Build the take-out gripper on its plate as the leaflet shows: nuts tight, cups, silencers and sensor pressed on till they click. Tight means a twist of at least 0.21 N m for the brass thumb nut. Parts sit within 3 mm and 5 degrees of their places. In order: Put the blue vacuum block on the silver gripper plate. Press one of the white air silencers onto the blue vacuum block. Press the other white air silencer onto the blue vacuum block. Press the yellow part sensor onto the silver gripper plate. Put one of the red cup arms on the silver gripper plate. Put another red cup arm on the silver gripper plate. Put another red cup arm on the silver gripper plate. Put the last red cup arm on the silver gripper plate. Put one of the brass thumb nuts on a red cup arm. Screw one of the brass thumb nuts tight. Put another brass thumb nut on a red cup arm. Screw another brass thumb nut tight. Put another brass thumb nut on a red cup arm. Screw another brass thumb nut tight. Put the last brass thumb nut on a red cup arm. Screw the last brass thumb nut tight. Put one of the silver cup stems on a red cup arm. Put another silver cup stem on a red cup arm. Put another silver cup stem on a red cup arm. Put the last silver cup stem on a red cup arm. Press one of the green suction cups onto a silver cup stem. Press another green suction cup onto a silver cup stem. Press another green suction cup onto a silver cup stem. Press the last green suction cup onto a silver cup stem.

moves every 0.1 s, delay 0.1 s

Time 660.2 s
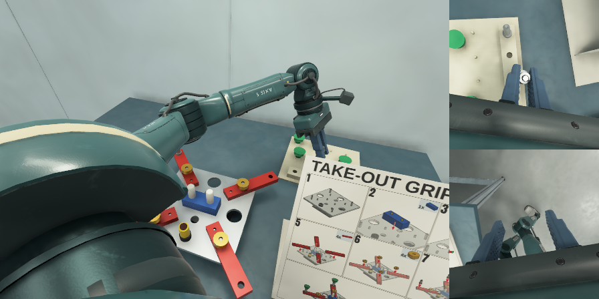C540 R621591195501600500495500400061e587540127 L560596362537586466431501428013e472562351 E550540

L437498499499515501500
L436501496499515501500
L435502492500515500500
L435501490500515500500
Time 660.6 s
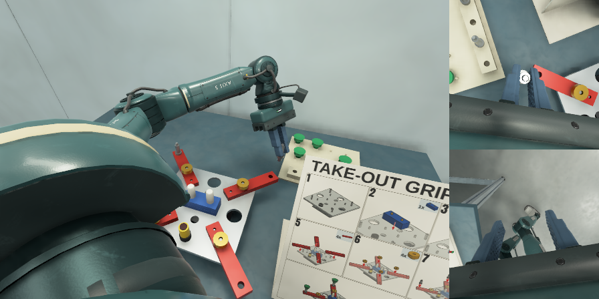C540 R621591195501600500495500400061e587540127 L532596360528587459417501445013e450559350 E550540

L435500488499515500500
L435500486499516500500
L436501483499516501500
L439500479499515501500
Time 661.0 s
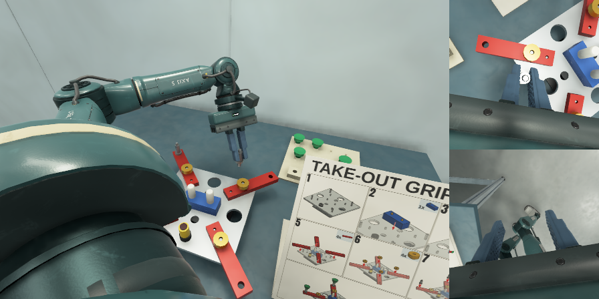C540 R621591195501600500495500400061e587540127 L503596354518586453406501465013e428548344 E550540

L441500475500515500500
L442500472500515500500
L443499470499515500500e473454470
L443499468499515500500e476457466
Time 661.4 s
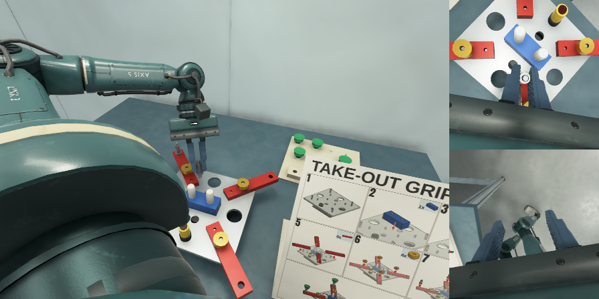C540 R621591195501600500495500400061e587540127 L478595342507586450401501487013e413527332 E550540

L444500466500515500500
L445500464500515500500
L449500464499514501500
L455500467499512501500
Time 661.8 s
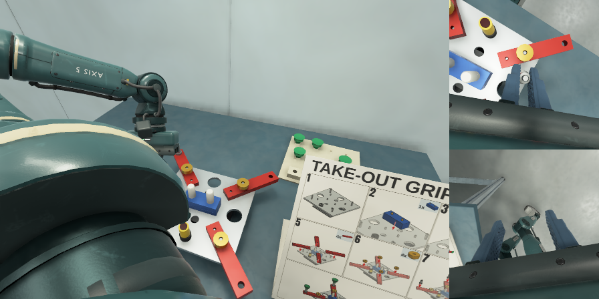C540 R621591195501600500495500400061e587540127 L454595327496586450400501509013e405510315 E550540

L461500471500511500500
L471501478500508500500
L482503486500505501500
L491507493
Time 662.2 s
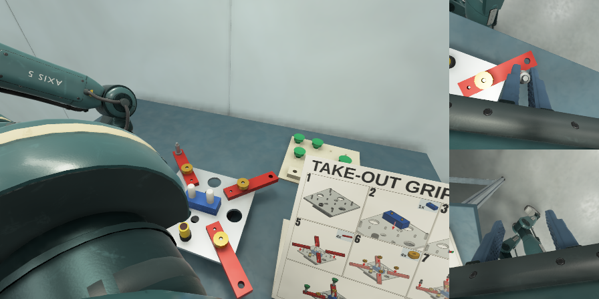C540 R621591195501600500495500400061e587540127 L441596317490586451402501521013e404502304 E550540

L497509498499501500500
L499508500
L500505501
L501502501501500500500
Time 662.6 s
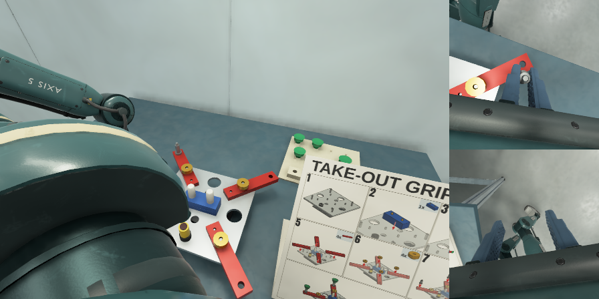C540 R621591195501600500495500400061e587540127 L440599316489586450402501522013e404503305 E550540

hold
L500500500
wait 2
L500500497
L499500495
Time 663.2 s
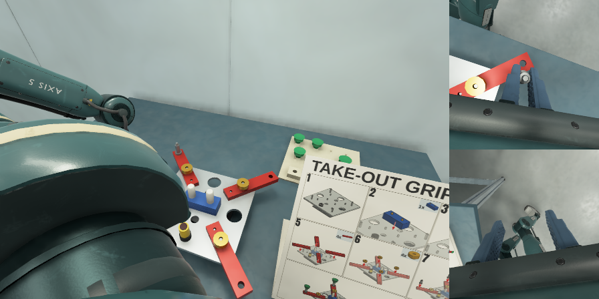C540 R621591195501600500495500400061e587540127 L440600316489586451403501522013e404503305 E550540

L499500494
L499500494
L499500495
L499500495
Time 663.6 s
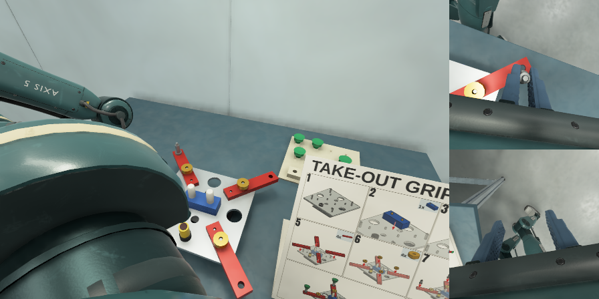C540 R621591195501600500495500400061e587540127 L440600313489586451403501522013e404502303 E550540

L499500495
L498500496
L498501496
L499502495
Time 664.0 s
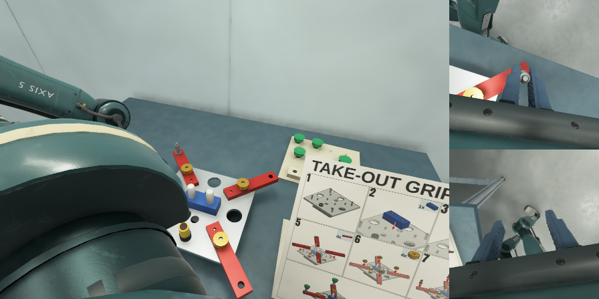C540 R621591195501600500495500400061e587540127 L439600311489586451403501522013e404501302 E550540

L500504497
L500505499
L500505500
L500505500
